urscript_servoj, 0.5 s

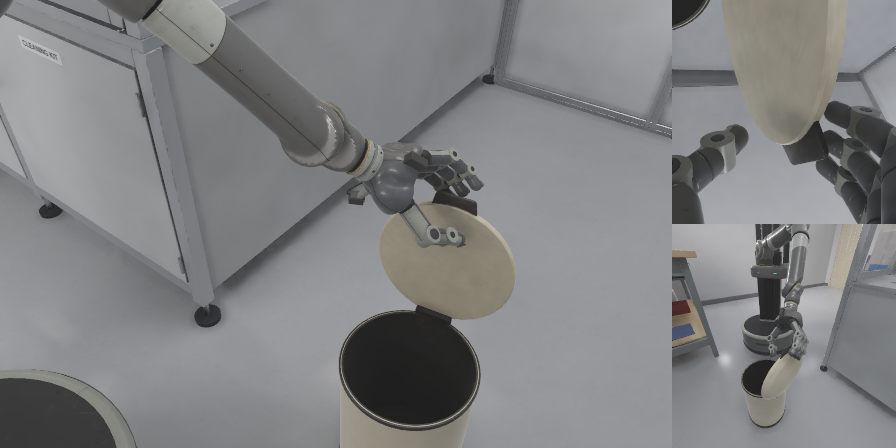R joints -45 69 -31 82 43 -14 -56, 851 244 597, 81 -4 -59, 30 89 35, 69, tips 0 -47 176, 30 45 178, 0 45 178, -30 45 178. Torso joints 537. Camera 564 -454 1203, 10 75 -65, 99 -13 -1
servoj([-0.7777, 1.1987, -0.5367, 1.4264, 0.7449, -0.2403, -0.9801])
rq_move(140)
set_thumb([0.000, -0.047, 0.176])
set_index([0.030, 0.045, 0.178])
set_middle([0.000, 0.045, 0.178])
set_ring([-0.030, 0.045, 0.178])
set_torso([0.537])

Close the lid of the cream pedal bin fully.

servoj([-0.5676, 1.0369, -0.2733, 1.7312, 0.6334, -0.5930, -0.6666])
rq_move(171)
set_thumb([0.000, -0.033, 0.174])
set_index([0.030, 0.037, 0.177])
set_middle([0.000, 0.037, 0.177])
set_ring([-0.030, 0.037, 0.177])
